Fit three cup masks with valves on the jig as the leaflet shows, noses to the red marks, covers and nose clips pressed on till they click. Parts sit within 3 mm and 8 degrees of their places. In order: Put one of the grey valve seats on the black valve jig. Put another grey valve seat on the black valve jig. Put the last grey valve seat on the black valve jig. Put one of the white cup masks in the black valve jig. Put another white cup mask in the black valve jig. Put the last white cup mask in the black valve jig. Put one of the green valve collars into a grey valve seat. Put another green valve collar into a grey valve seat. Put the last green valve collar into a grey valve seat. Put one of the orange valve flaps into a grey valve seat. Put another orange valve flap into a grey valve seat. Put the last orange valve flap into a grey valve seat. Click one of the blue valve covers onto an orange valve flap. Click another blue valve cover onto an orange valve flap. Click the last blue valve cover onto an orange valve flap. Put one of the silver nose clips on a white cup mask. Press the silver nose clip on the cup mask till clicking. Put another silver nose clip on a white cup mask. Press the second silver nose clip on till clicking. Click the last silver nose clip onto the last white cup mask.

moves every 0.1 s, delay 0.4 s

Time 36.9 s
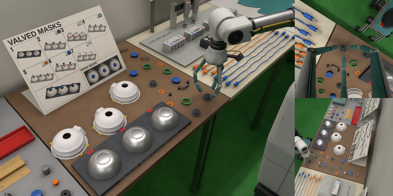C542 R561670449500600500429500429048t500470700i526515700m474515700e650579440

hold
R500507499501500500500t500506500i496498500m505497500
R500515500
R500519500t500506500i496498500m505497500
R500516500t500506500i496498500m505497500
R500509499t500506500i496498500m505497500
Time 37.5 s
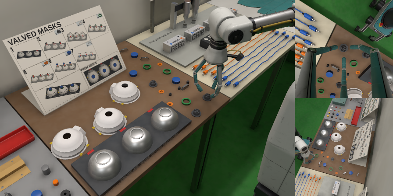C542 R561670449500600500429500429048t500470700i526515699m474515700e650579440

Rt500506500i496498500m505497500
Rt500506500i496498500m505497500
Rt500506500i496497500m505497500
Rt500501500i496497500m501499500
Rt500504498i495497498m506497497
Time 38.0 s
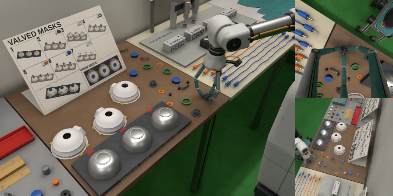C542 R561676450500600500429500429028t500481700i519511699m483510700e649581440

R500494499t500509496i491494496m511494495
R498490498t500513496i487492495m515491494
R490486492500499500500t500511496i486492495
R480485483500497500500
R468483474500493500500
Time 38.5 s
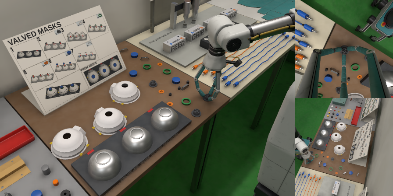C542 R561676450500600500429500429021t500485700i517510699m486508699e649581440

R460481468500488500500t500510497
R454479464500485500500
R452479463500483500500
R452479463500483499500e451514514
R452478463500483499500e448511513
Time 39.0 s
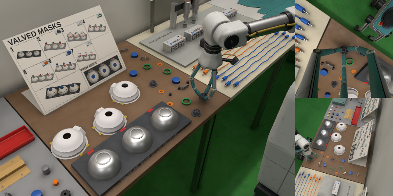C542 R554671444500600500433500426020t500486699i517510699m487508699e645583441

R453478463500483500500e446510510
R453480462500483500500e445508508
R455483464500483500500
R458488467500485500500
R468498475500490500500
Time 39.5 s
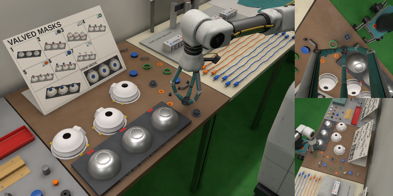C542 R534662429500600500453501412020t500486699i517510699m487508699e625590447

R480507483
R492508492
R498505496500499501500i485493495
hold
hold
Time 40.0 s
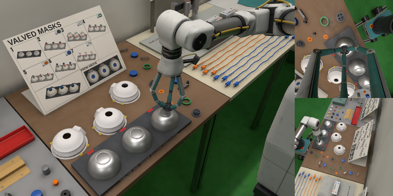C542 R517658415501600501472501404020t500486699i517510699m487508699e602594449

hold
R499499499
R499500501499500499500
R498501502497500498500
R499503502
R499504501
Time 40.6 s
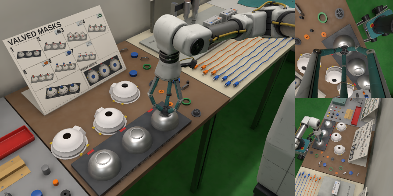C542 R515660414500600500473500404020t500486699i516511699m486508699e600596448

R500506499
R500506498
R500505498i486491494m514492495
hold
hold
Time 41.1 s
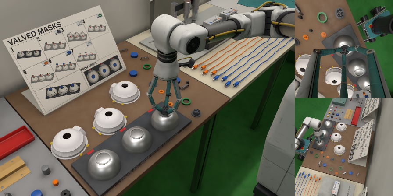C542 R515661415502600498473498404020t500486699i516511699m486508699e599596448

R500499499t500508498i488493496m512493496
Rt500503499i495497498m505497498
R500498499t500499500i501500500m499500500
Ri501501500m499501500
R500494499t500499500i501501500m499501500
R500489499t500498500i502501500m498501500
R500480499t500495500i503502500m496502500
R501474499t500488500i509505500m491505500
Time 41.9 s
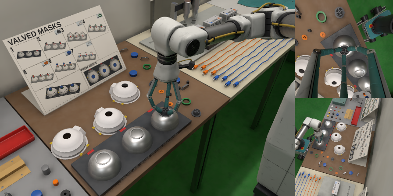C542 R515663415502600498473498404022t500485699i517511699m486509699e600596448

R508474501t500488500m491505500
R518480504i505502500
R533494510501500500500i500499500
R546508515
R553519518
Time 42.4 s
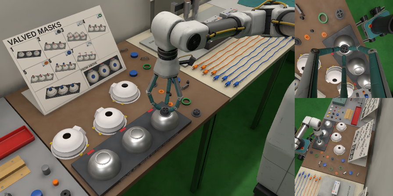C542 R515658415502600498473498404035t500478699i522514699m480512699e599594449

R555524518501500501500
R551527517
R545529515502500501500
R532527510
R518524506
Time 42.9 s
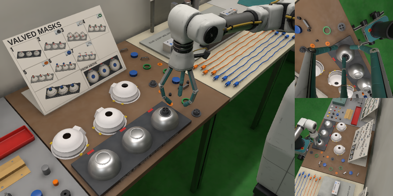C542 R529656420501600499473499404047t500470699i526515699m474515699e615591449

R507515502
R502507500
hold
hold
hold
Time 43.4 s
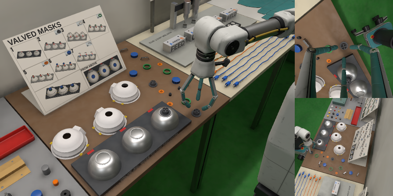C542 R546668427500600500473500404047t500470699i526515699m474515699e635589444

hold
R500507499t500504500i496498500m504497500
R500515499
R500519498t500504500m504497500
R500515498t500504500i497498500m504498500
R500509499t500504500i497498500m504498500
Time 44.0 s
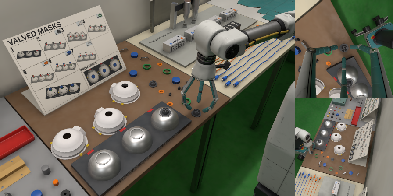C542 R547670427500600500473500404047t500470699i526515699m474515699e636589444

Rt500504500i497498500m504498500
R500500499t500504500i497498500m504498500
Rt500504500i497498500m504498500
Rt500504500i497498500m504498500
Rt500504500i497498500m504498500
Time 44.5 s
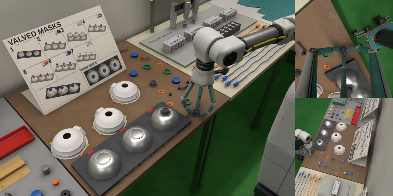C542 R547676427500600500473500404033t500477699i520512699m481511699e635592443

R500494499t500500501i496498500m500499500
R500488499t500502499i496498499m504497498
R500475499t500507497i492495497m510495496
R498463497t500512496i488493495m515493495
R490452492500499500500e491484508
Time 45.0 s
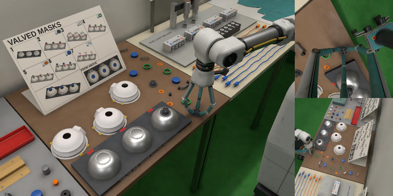C542 R547677427500600500473500404023t500483699i517509699m486509700e635592443

R479448485500497500500t500509497i487493495m513492495e477489511
R464456476500496499500e457498515
R452470468500495499500e441508514
R444485463500495499500
R441494461500495500500
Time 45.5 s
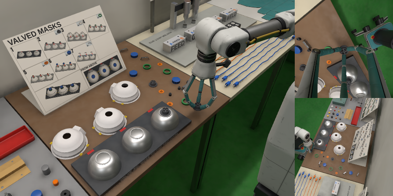C542 R546666427500600500473500404020t500484699i516509699m487508699e635588445

R441498460500496500500
R441499460500496500500
R440500460500496500500
R440501460500496501500e431501490
R442503462500496501500e435492489
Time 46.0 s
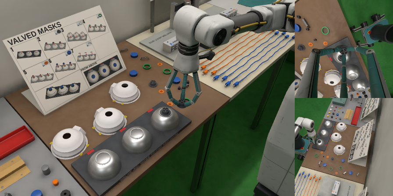C542 R527654414500600500480501402020t500484698i515509699m487508699e610591449

R447506465500496501500e443493486
R461512473e460501486
R476516482
R489513491
hold
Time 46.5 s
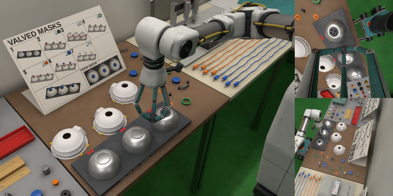C542 R502655398501600500486500401020t500484698i515509699m487508699e578595445

hold
R500499499
hold
hold
hold
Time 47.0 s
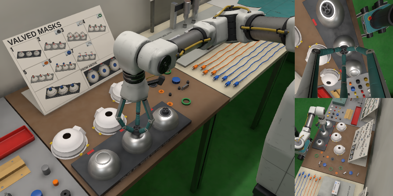C542 R491660390501600500488500401020t500484698i515509699m487508699e566596441

R500501498
R499503498
R499505498
R500505498
R500506498
R501505498i488492495
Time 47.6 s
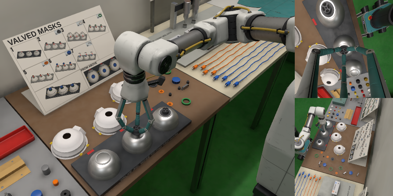C542 R491660390500600500488500401020t500484698i515509699m487508699e566596441

hold
hold
hold
hold
hold
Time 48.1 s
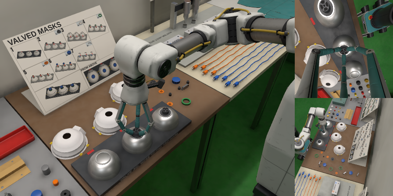C542 R491663390500600500488500401020t500484698i515508699m487508699e567597440

R500500499
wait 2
Rt500505499i494496498m507496498
R500499499t500499500i500500501m500500501
Ri501500500m499500500
R500498499t500498500i501501500m499501500
R500495499t500498500i501501499m498501499
R500490498t500498500i502501500
R500481498t500492500i507504500m491505500
R500475501t500490501i508505501m490506501
R502480514
R506491530i503502500
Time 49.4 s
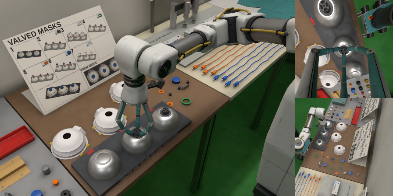C542 R491663390500600500488500401025t500481699i517510699m485509699e567597440

R510503547t500499500
R512507559
R514509566
R514509568
R514510569
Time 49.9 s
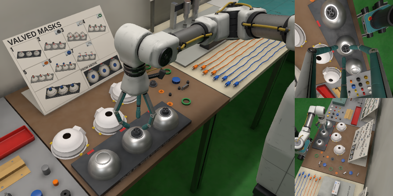C542 R491656394500600500488500401046t500470700i525515699m474515700e568593443

R514510568
R514509568
R514509568
R514509568
R514510568
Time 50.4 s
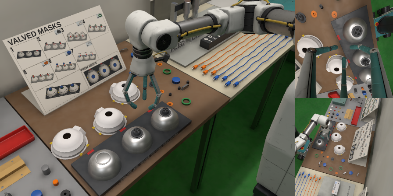C542 R496660421500600500488500401047t500470700i526515699m474515700e584591448

R513510566e510493503
R512511562
R510512549
R507513533
R504509517
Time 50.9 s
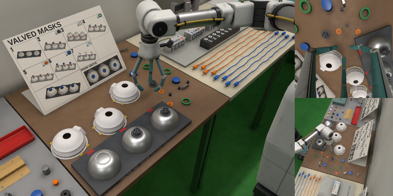C542 R502664451500600499488499401047t500470700i526515699m474515700e594589450

hold
hold
hold
hold
hold
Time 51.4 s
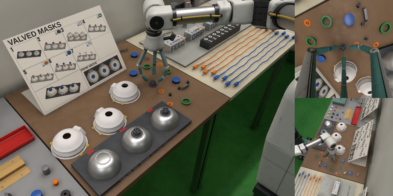C542 R506670471500600499488499401047t500470700i526515699m474515700e595588450

R500498498
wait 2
R500506498t500505500i496498501m505497500
R500514498
R500519498t500505500i496498500m505497500
R500515499t500505500i495497500m505497500
R500508499t500505500i495497500m505497500
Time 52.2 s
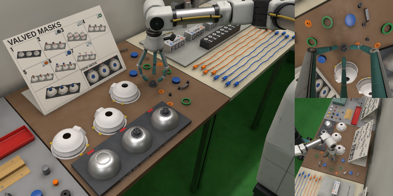C542 R506670471500600500488500401047t500470700i526515699m474515700e595588450

R500503499t500505500i495497500m505497500
Rt500505500i495497500m505497500
Rt500505500i495497500m505497500
Rt500501499i498499499m502499499
R500498498t500505498i493496497m507496497
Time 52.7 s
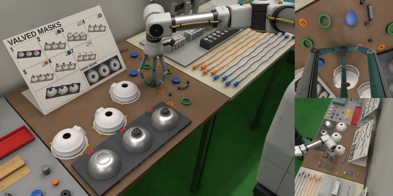C542 R506676471500600500488500401028t500480700i518511700m483510700e594591449

R500494498t500509497i488493495m512493495
R500489497t500511496i485491494m515492494
R496483488i486492495
R491480476t500510497
R484481459500499500500
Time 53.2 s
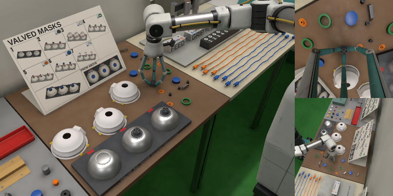C542 R506676471500600500488500401021t500483699i515509699m486508700e594591449

R479483446500497500500i486491495
R476486438500496500500
R475488435500496500500e478502497
R475489434500496500500
R475489434500496499500
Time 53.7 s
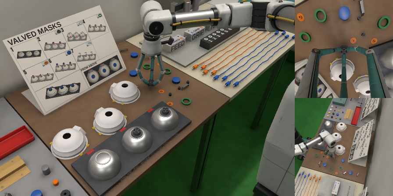C542 R502670463500600500489500401020t500484699i515509699m487508699e594590450

R475489434500495499500
R475489434499495500500
R475488434499495500500
R476488434499496500500
R476489435500496500500
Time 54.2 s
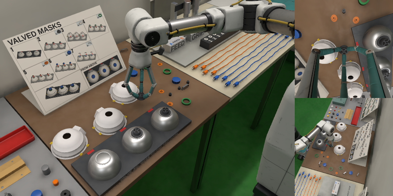C542 R492665436500600501495501400020t500484699i515509699m487508699e584591448

R475489435500496500500
R475489435500496500500e457499480
R475488434499496500500
R475489435500496500500
R476490435500495500500
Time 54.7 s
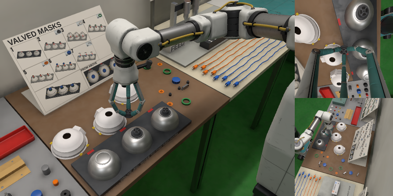C542 R482661408500600500501500400020t500484699i515509699m487508699e568593443

R476493436
R478497440500497500500
R483505455
R490511471
R495511486499500501500i486492495m513491495
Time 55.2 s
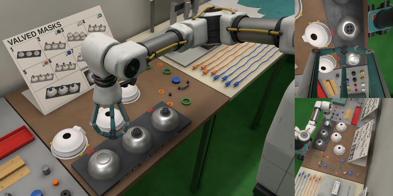C542 R472657381500600500508500400020t500484699i515509699m487508699e549593432

hold
hold
hold
hold
R500500499
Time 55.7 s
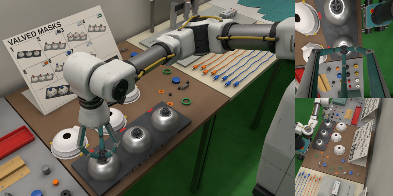C542 R466660366500600500510500400020t500483699i515509699m487508699e538595422

R500501498
R500503498
R500504498501500500500
R500505498
R501505498
R501505499
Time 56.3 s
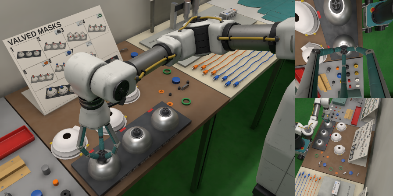C542 R466660366500600500509500400020t500483699i514509699m486507699e538596422

R500504499
R500503499
hold
hold
R500501499t500508498i490494497m510495497
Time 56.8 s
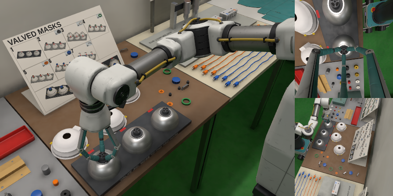C542 R466662366500600500509500400020t500483699i514509699m486507699e538597421

R500500499t500503499i496498499m504498499
Rt500499500i501500500m499500500
R500499499t500499500i501501500m499501500
R500496499t500498500i501501500m499501500
R500490498t500498500i502501500m498501500
R500481498t500495500i505503500m494503500
R499474499t500489500i509505500m489506500
R490476507500503500500t500485500i513507500m486508500
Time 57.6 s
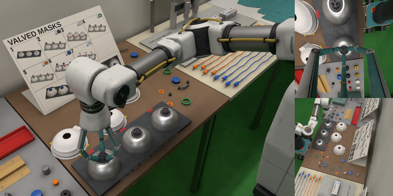C542 R466663366500600500509500400023t500481699i516509699m485508699e539597421

R480482516500507500500t500483500i514508500m485509500
R466494527500513499500t500483500i515509500m485509500
R456502535500518500500t500483500i515509500m485509500
R450509540500522500500t500484500i515509500m485509500
R449512542501523501500t500484500i515509500m485509500
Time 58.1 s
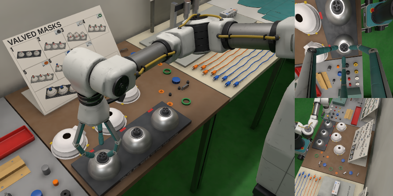C542 R465655366499600500509500400048t500469699i526515700m474515699e537593422

R450515540501524501500t500484500i514508500m486508500
R455517537501523501500t500491500
R467520527501517501500t500496500
R480520517501510501500
R491515507
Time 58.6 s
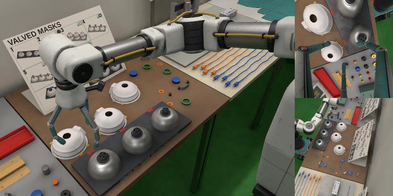C542 R448656380501600500483500401105t500440699i551529700m449529699e531591417

hold
hold
hold
hold
R500512499
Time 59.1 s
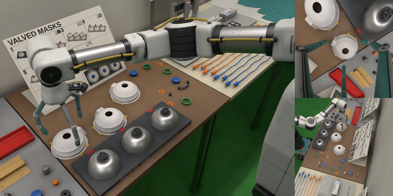C542 R434664391501600500462500408125t500431699i559534700m440534699e525591408

R500525499
R500531499e499511492
R500526498
R500516498
R500509498
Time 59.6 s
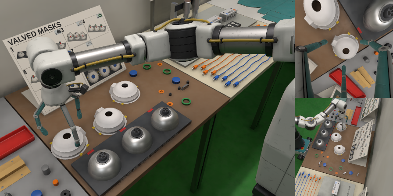C542 R434666392500600500462500408125t500431699i559534700m440534699e525591408

R500504499
hold
hold
hold
Rt500503500i498499500m503499500
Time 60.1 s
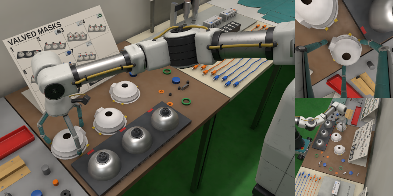C542 R434676392500600500462500408125t500431699i559534700m440534699e525595405

Rt500505500i496498500m505498500
Rt500505500m505497500
Rt500505500i496498500m504497500
Rt500505500i496498500m504497500
Rt500505500i496498500m505497500
Rt500505500i501500500m501500500
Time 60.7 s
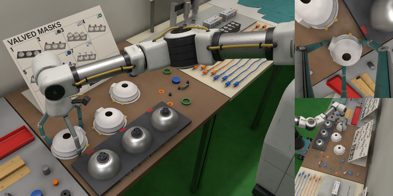C542 R434676392500600500462500408118t500435699i557533700m444533699e525595405

Rt500505500i493496500m507496500
Rt500510500i485491500m514492500
Rt500514499i478488499m521487499
Ri480489499m520489499
R500494499
R501488498t500513500m520489499
R501478498500498500500i480489499
R503471497500495500500
R507467493500489500500
